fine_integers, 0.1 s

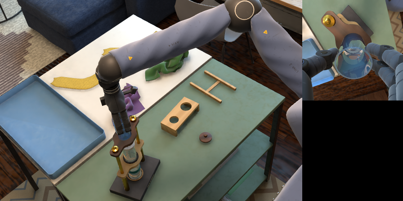R 724 259 389, 0 0 -100, -96 29 0, 48, tips 0 -36 176, 15 35 178, -15 35 178. Camera -234 614 1576, 60 -31 -73, -56 -82 -11
72360,25939,38942,18687,-25204,13,4826,0,-3605,17624,1517,3450,17752,-1517,3491,17769

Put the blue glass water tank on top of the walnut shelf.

72334,25938,38825,18695,-25210,16,3345,0,-2132,17280,1517,2257,17472,-1517,2202,17484
